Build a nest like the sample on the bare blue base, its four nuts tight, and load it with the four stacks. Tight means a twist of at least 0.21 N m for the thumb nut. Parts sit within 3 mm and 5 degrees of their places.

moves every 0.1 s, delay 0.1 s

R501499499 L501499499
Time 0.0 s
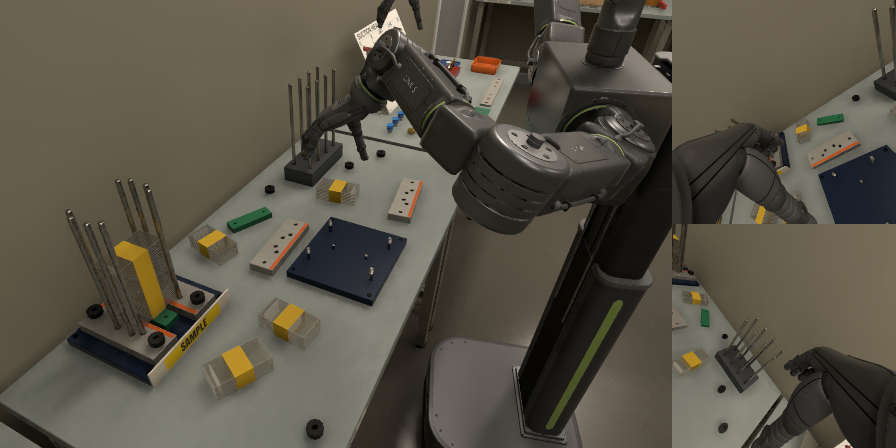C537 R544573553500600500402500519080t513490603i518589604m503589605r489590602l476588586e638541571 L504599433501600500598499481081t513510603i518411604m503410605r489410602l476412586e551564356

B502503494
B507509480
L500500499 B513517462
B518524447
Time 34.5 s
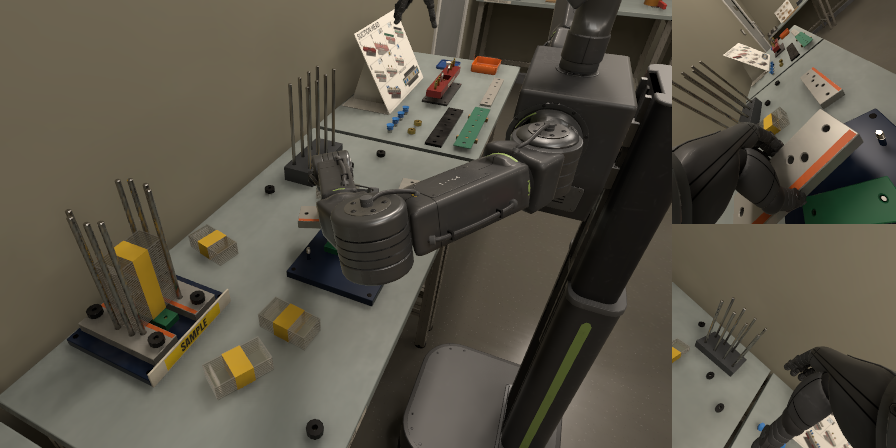C537 R554573560500600500409500542080t513490603i518589604m503589605r489590602l476588586e650541555 L508650454497600500487500401045t513488605i517430605m503430605r490430603l477433591e516588361

L519498500500517500500
L518498500500516500500
L516498500500515501500
L513500500500513501500
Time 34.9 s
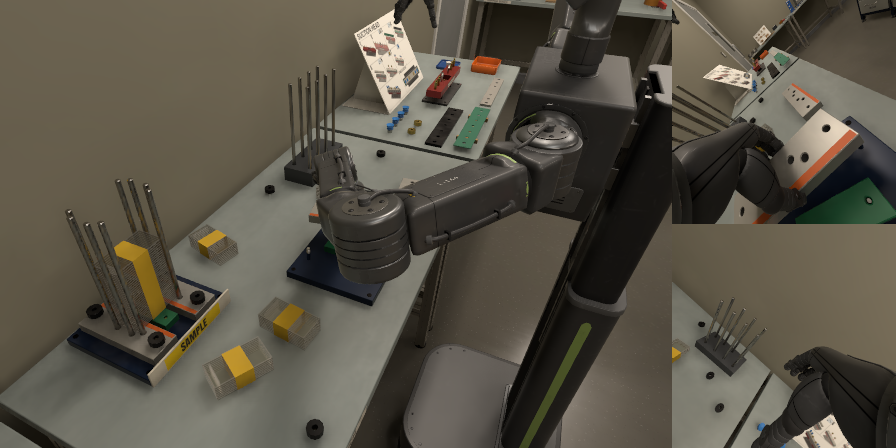C537 R554573560500600500409500542080t513490603i518589604m503589605r489590602l476588586e650541555 L514650455497600501467500406045t513488605i517430605m504430605r489430602l477433591e515589362

L510504499500510500500
L508507499500507500500
L506509499500505500500
L505507499
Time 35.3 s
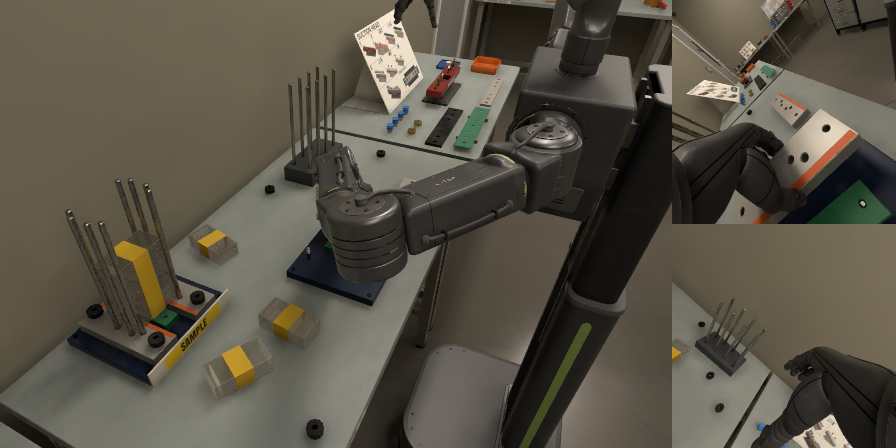C537 R554573560500600500409500542080t513490603i518589604m503589605r489590602l476588586e650541555 L517652455497600501455500411045t513488605i518430605m504430605r489430602l477433591e514590363

L504504499
hold
hold
hold
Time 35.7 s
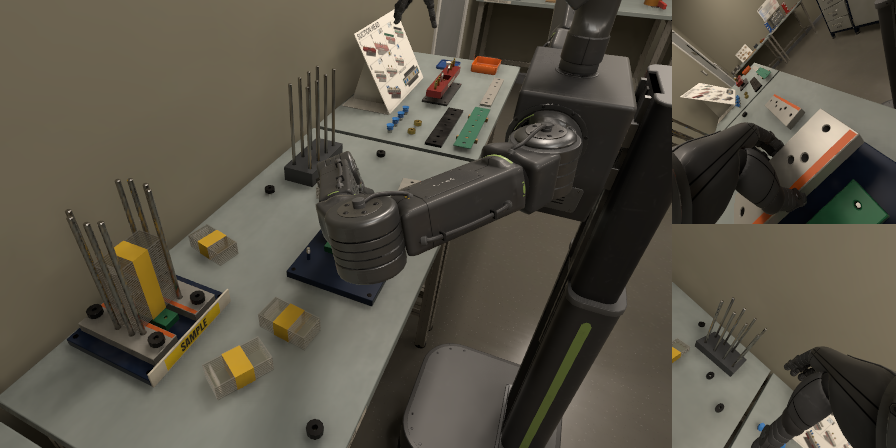C537 R554573560500600500409500542080t513490603i518589604m503589605r489590602l476588586e650541555 L518654455497600501453500412045t513488605i518430605m504430605r489430602l477433591e514591364

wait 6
L501499499
Lt502463487m500515496r501505499
L501500499501500501500
L501500500
L501501500501499501500
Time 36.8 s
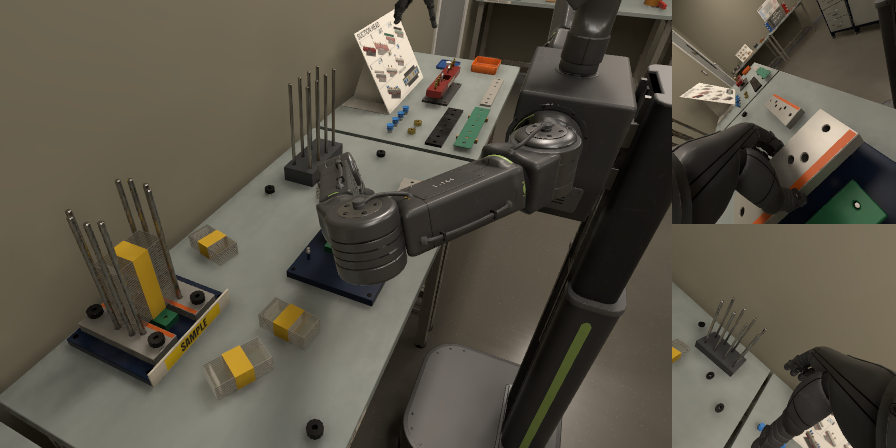C537 R554573560500600500409500542080t513490603i518589604m503589605r489590602l476588586e650541555 L518655455497600501453500412045t513488605i517430605m504430605r489430602l477433591e514592364

L501501500501499501500
L501500499501499501500
hold
hold
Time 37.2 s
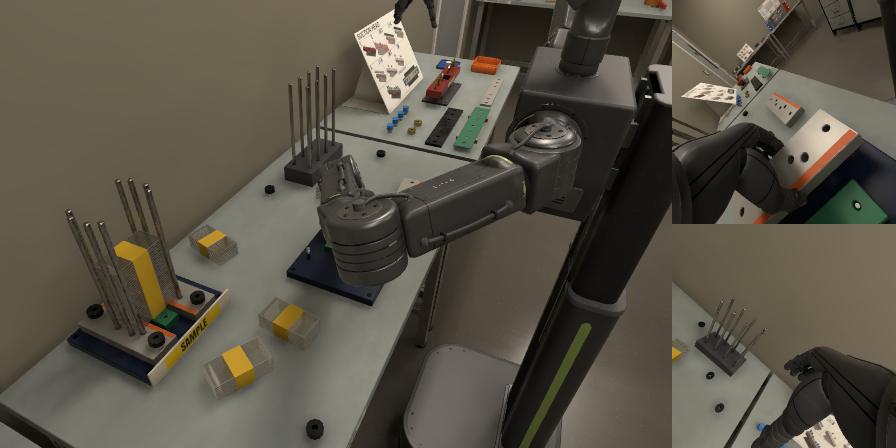C537 R554573560500600500409500542080t513490603i518589604m503589605r489590602l476588586e650541555 L518656455496600502453500411045t513488605i517430605m504430605r489431602l477433591e514592363

hold
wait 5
L500499500
hold
hold
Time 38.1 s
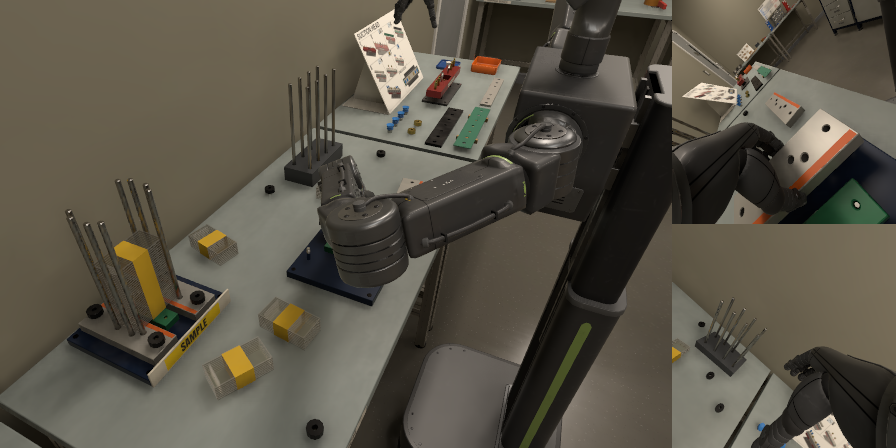C537 R554573560500600500409500542080t513490603i518589604m503589605r489590602l476588586e650541555 L518656455495600503454500411045t513488605i517430605m504430605r489431602l477433591e514592363

L501500500
L501501499
L501502499
L501502499
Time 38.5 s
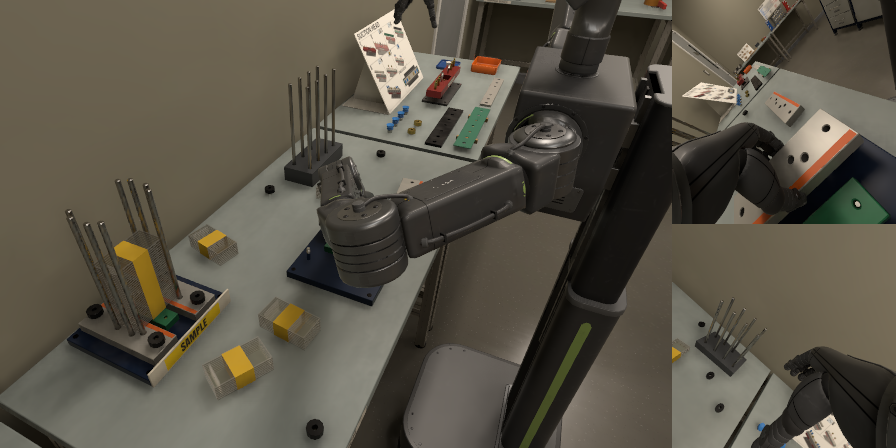C537 R554573560500600500409500542080t513490603i518589604m503589605r489590602l476588586e650541555 L518657455495600503454500411045t513488605i517430605m504430605r489431602l477433591e514592363

L501502500
L501502500
L500502499
L500501499
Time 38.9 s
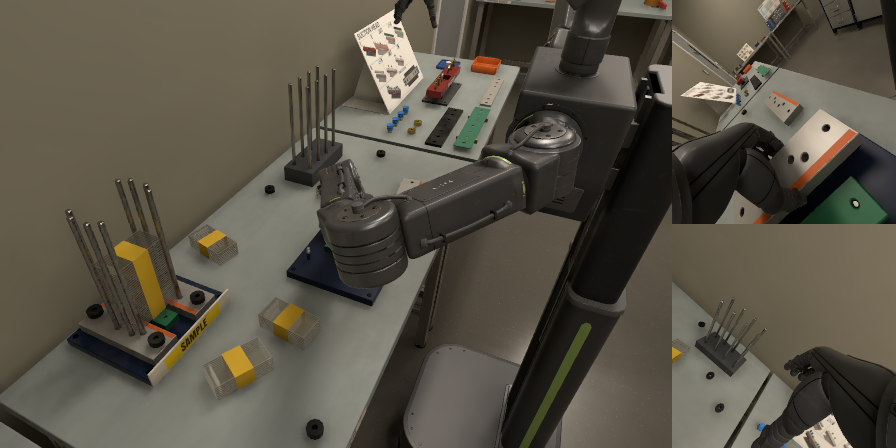C537 R554573560500600500409500542080t513490603i518589604m503589605r489590602l476588586e650541555 L518658455495600503454500411045t513488605i517430605m504430605r490431602l477434591e514593364

L500501499e500499501
Le499497501
hold
hold
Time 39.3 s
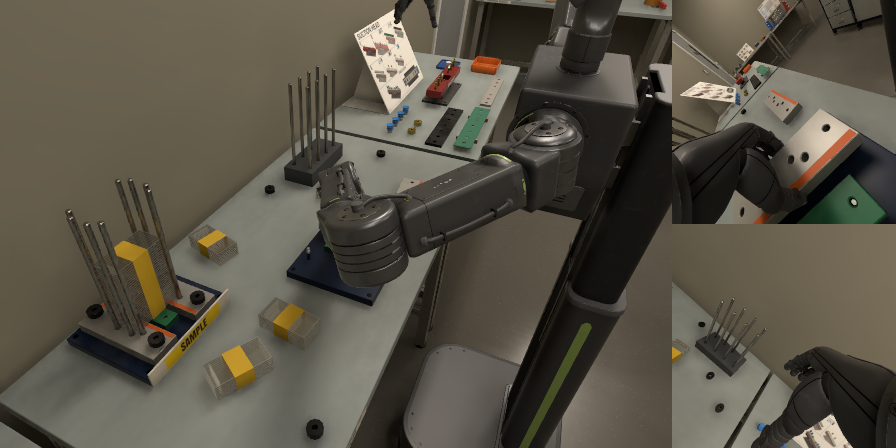C537 R554573560500600500409500542080t513490603i518589604m503589605r489590602l476588586e650541555 L518659455495600503454500411045t514488605i517430605m504430605r490431602l477434591e514593364

hold
hold
L501499499
L501500499
L501501499
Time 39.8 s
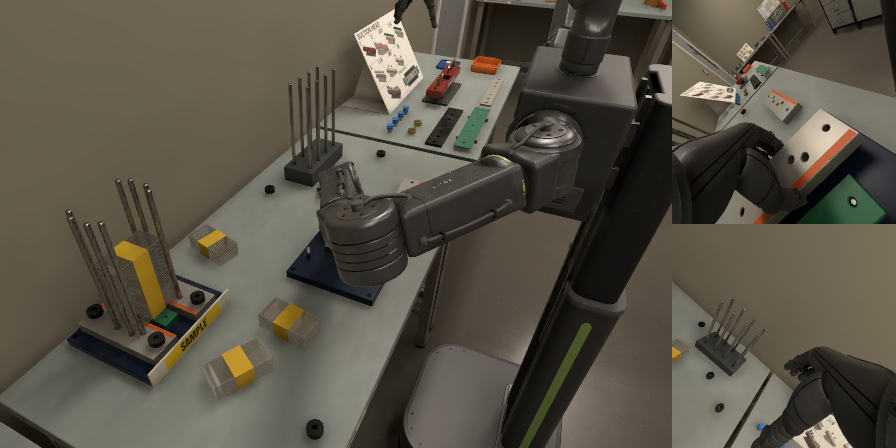C537 R554573560500600500409500542080t513490603i518589604m503589605r489590602l476588586e650541555 L518659455495600503453500411045t514488605i517430605m504430605r490431602l477434591e514593364

L501501500
L501501500
L501502499
L501502499
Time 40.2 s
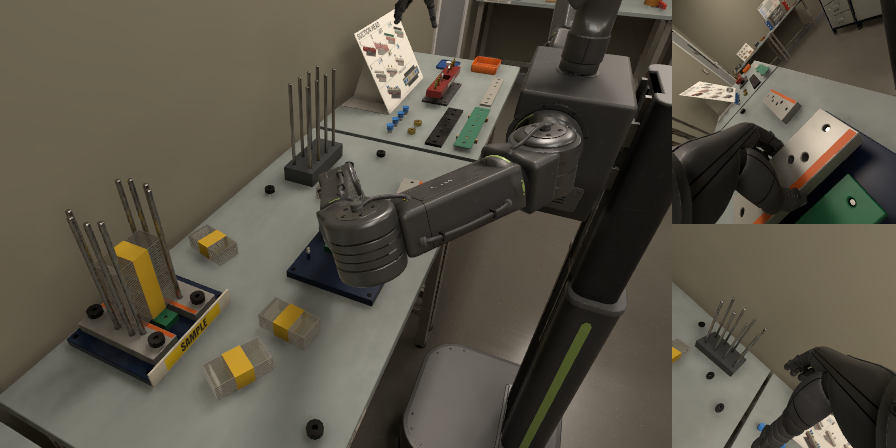C537 R554573560500600500409500542080t513490603i518589604m503589605r489590602l476588586e650541555 L518660455495600503454500411045t514488605i517430605m504430605r490431602l477434591e514593364

L501501500
hold
hold
hold
Lt501470492i499517498m500513497r501504499
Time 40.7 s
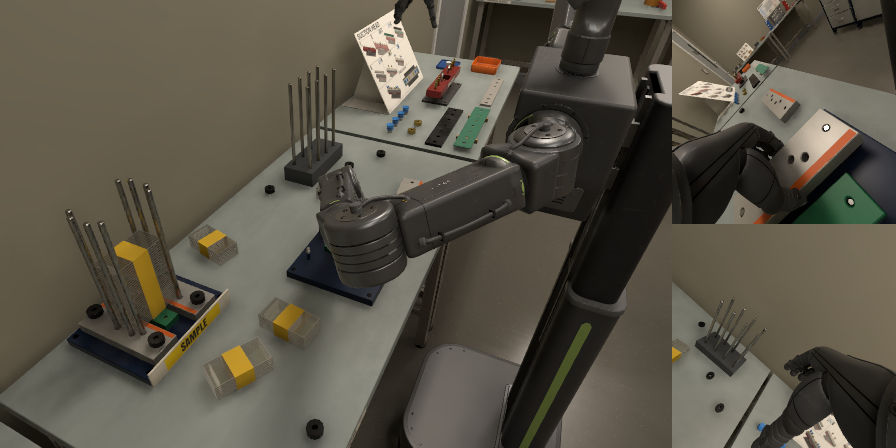C537 R554573560500600500409500542080t513490603i518589604m503589605r489590602l476588586e650541555 L518661455495600503454500411046t514489605i517430605m504430605r490431601l477434591e514594365

Lt500478496i499513499m500510498r501503499
Lt499483497i499510499m500509498r501502500
Lt499486498i500508499m500508498
Lt499488499i500507500m500507499r500501500
Lt499490499i500506500m500506499
Lt499491499i500505500m500505499l500501500
Lt499492499
Li500504499m500504499r499500500
Lt499493500l500501500
Lm500504500l500501500
Li500504500
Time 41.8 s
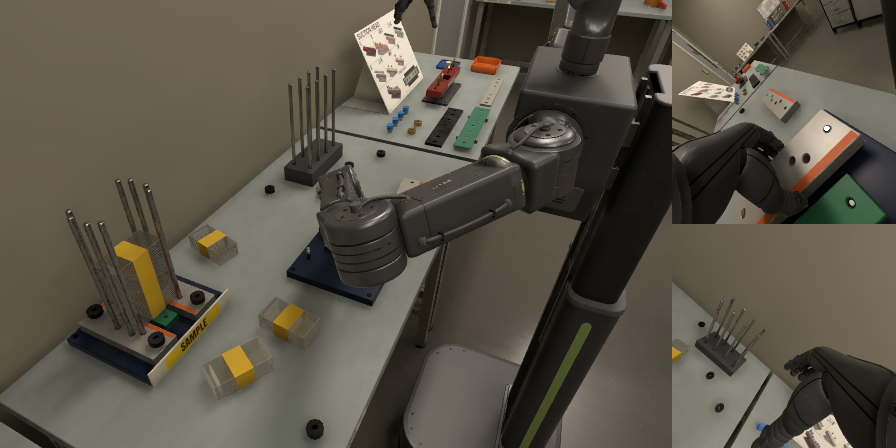C537 R554573560500600500409500542080t513490603i518589604m503589605r489590602l476588586e650541555 L518661455495600503454500411048t513491605i517430605m503431605r489430602l477435591e514594365

Lt500492499
L501502498
Lt500501500i500498501m500500499r500497501l500496501
Lt500509501i500492501m500493500r500492501l499489500
L501502499500499500500t500514500i500488500m500489500r500490500l500484498
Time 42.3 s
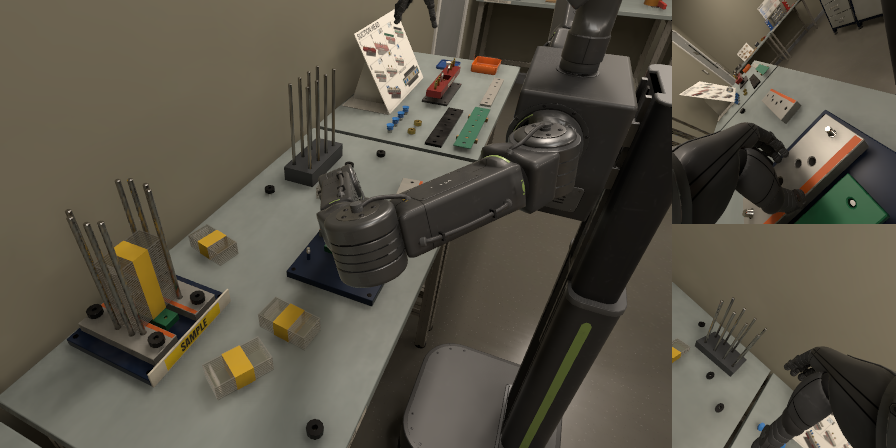C537 R554573560500600500409500542080t513490603i518589604m503589605r489590602l476588586e650541555 L518661455495600503454500411043t512488604i517432605m503431605r489430602l477435592e514594364

Lt500514499i501487499m500490500r500492500
Lt500508499i501488499
Li501496500l500498499
L500500499t501503500i500499500
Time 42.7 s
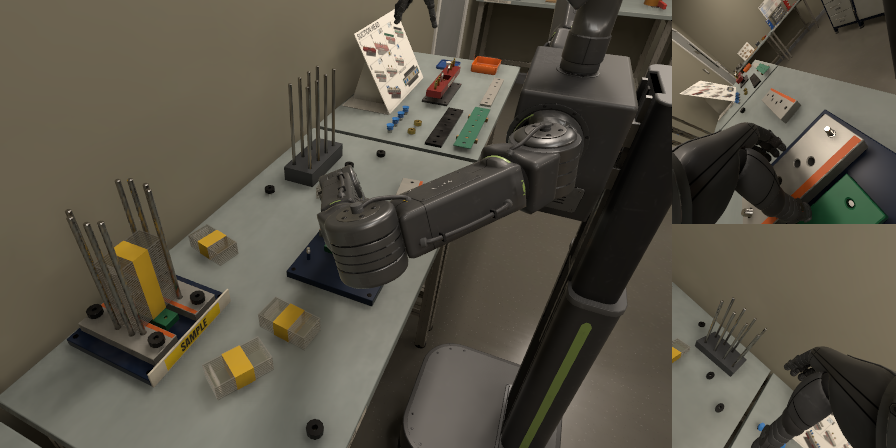C537 R554573560500600500409500542080t513490603i518589604m503589605r489590602l476588586e650541555 L518661455495600503454500411069t512501604i518419605m503420605r489420602l477419590e514594364

Li500502500
hold
L501499499
hold
L501498499t500499500
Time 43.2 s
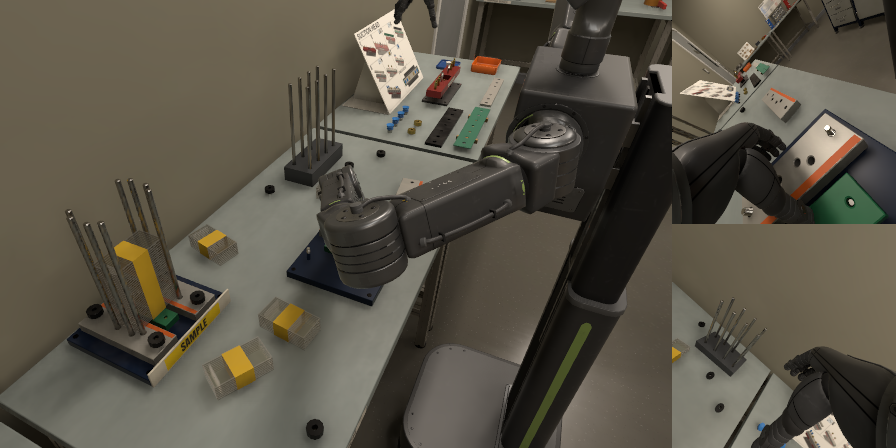C537 R554573560500600500409500542080t513490603i518589604m503589605r489590602l476588586e650541555 L518661455495600503454500411071t513504604i518420605m503420605r489419603l477419589e514594364

hold
hold
Lt500499500
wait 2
L501497500
L501493500
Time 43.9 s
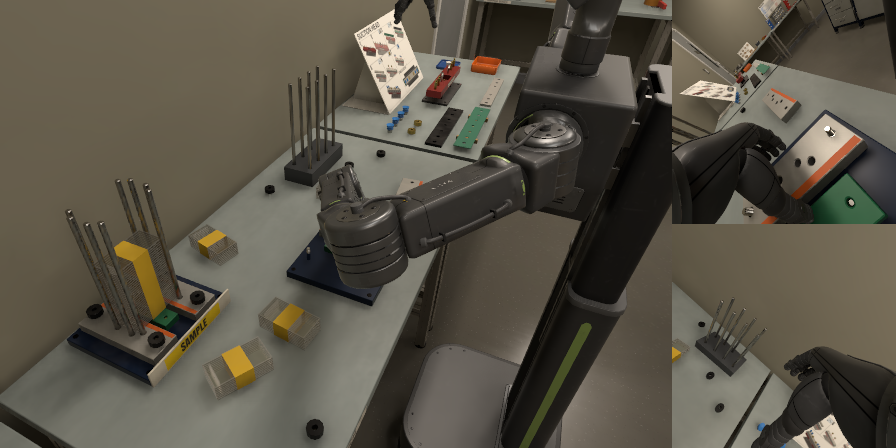C537 R554573560500600500409500542080t513490603i518589604m503589605r489590602l476588586e650541555 L518661455495600503454500411070t513502604i518420605m503420605r489419603l477419589e514594364

L500486500
L500481499
L500478499
L501478498
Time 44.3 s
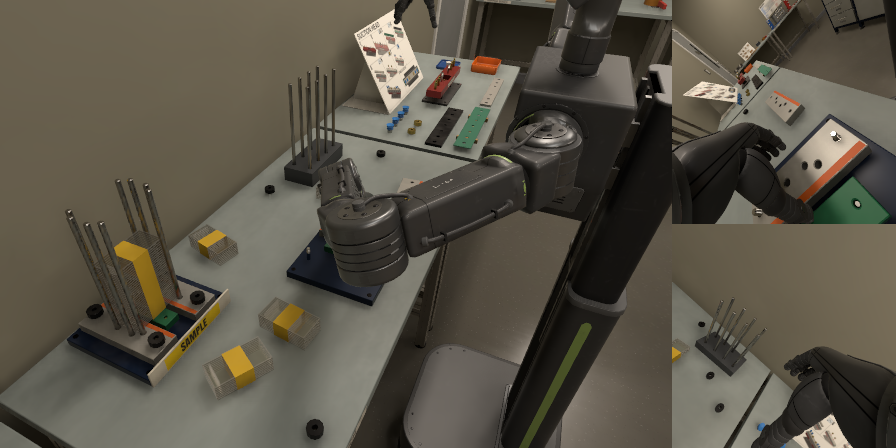C537 R554573560500600500409500542080t513490603i518589604m503589605r489590602l476588586e650541555 L518656455495600503454500411070t513502604i518420605m503420605r489419603l477419589e514592364

L501481498
L501486499
hold
hold
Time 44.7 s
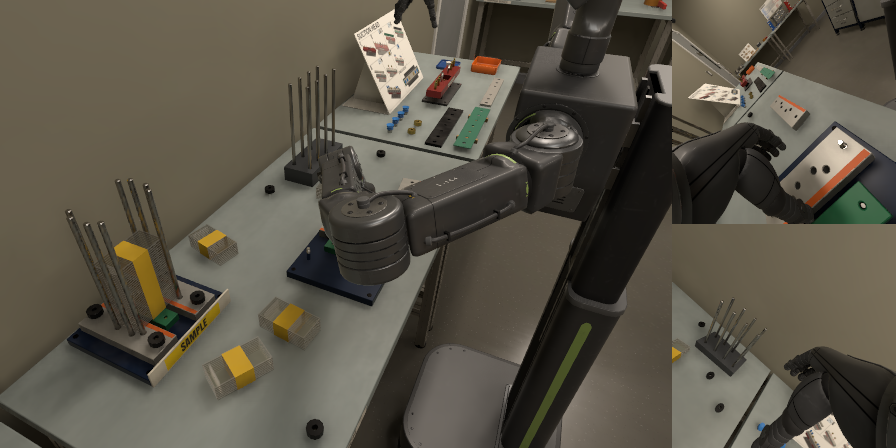C537 R554573560500600500409500542080t513490603i518589604m503589605r489590602l476588586e650541555 L518650455495600503454500411070t513502604i518420605m503420605r489419603l477419589e515590362

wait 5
L501499499
R501500499e499497501 L501497499e499495501
Re500495502 L501494499e499492501
Re500493503 L501490500e499489501
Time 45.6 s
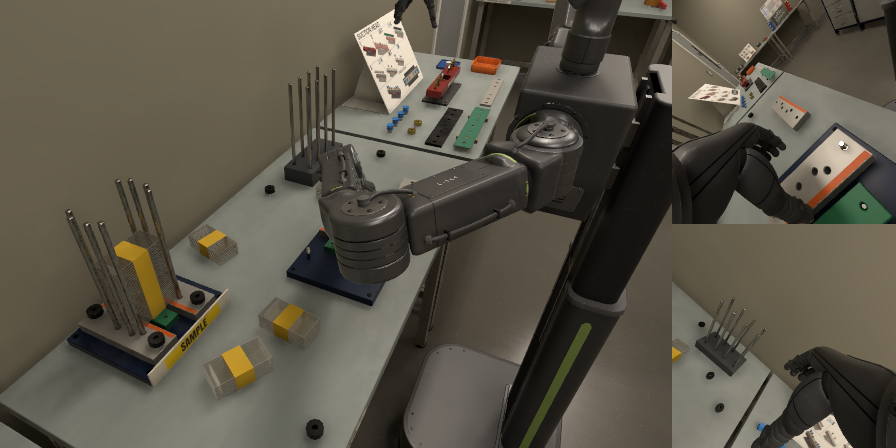C537 R554573560500600500409500542080t513490603i518589604m503589605r489590602l476588586e650541555 L518649455495600503454500411070t513502604i518420605m503420605r489419603l477419589e515589362

Re500492503 L501488500e499487501
Re500490504 L501485500e499485501
R501500499e500488504 L500482499e500482501
Re500486505 L500479499e500480500
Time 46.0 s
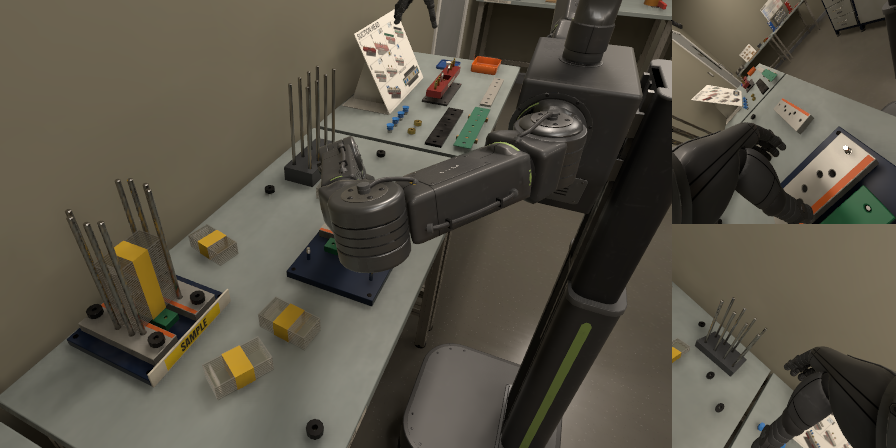C537 R554573560500600500409500542080t513490603i518589604m503589605r489590602l476588586e651538556 L518645455495600503454500411070t513502604i518420605m503420605r489419603l477419589e515585362

Re500485505 L501477499e500478500
Re500484506 L501475499e500476501
Re499483506 L501474499e500474501
Re499482506 L501473499e500473501
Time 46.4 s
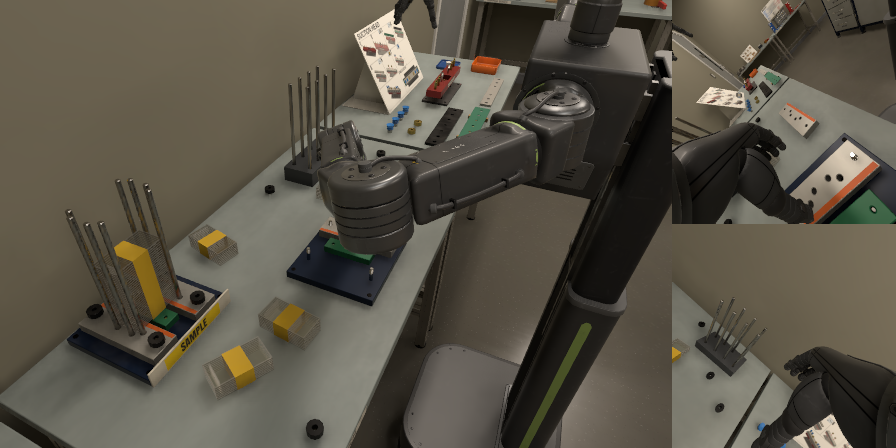C537 R554573560500600500409500542080t513490603i518589604m503589605r489590602l476588586e651533558 L518637455495600503454500411070t513502604i518420605m503420605r489419603l477419589e515577362

Re498482506 L501473499e499473501
Re498482506 L501472500e499473501
Re498482506 L501472500e499473501
Re497481505 L501473499e499474501
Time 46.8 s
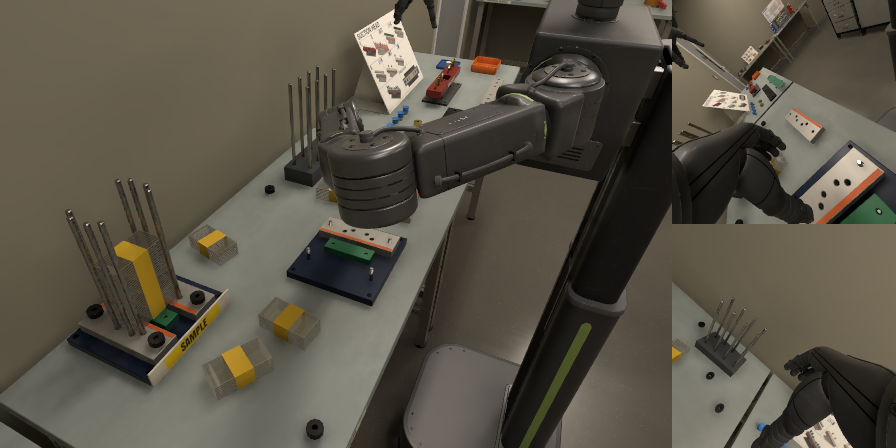C537 R554573560500600500409500542080t513490603i518589604m503589605r489590602l476588586e651527560 L518628455495600503454500411070t513502604i518420605m503420605r489419603l477419589e515568362

Re497482505 L501475499e500475501
Re497484505 L501477499e500477501
Re497486505 L501478499e500479501
Re497487504 L501480499e500481501
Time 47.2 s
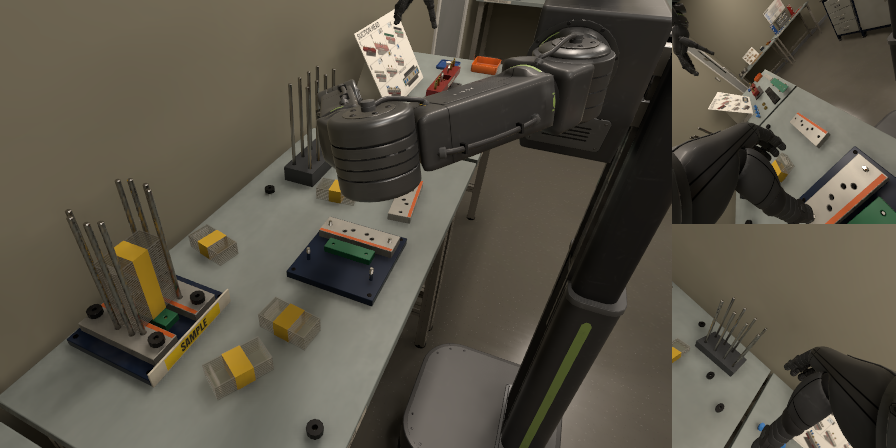C537 R554573560500600500409500542080t513490603i518589604m503589605r489590602l476588586e650521562 L518619455495600503454500411070t513502604i518420605m503420605r489419603l477419589e515559362

R501499499e497489503 L501483499e500484501
R501498499e497491502 L501486499e499487501
Re498493502 L501489499e499490501
hold
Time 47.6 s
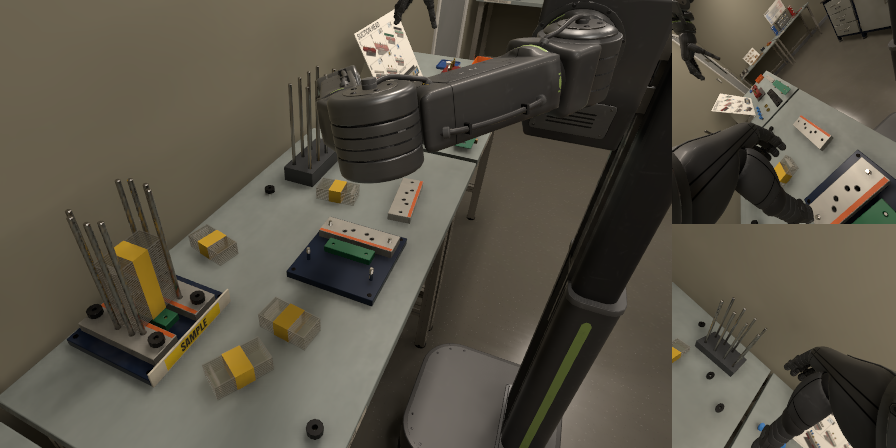C537 R554573560500600500409500542080t513490603i518589604m503589605r489590602l476588586e649518563 L518614455495600503454500411070t513502604i518420605m503420605r489419603l477419589e515553362

L501496499
hold
hold
hold
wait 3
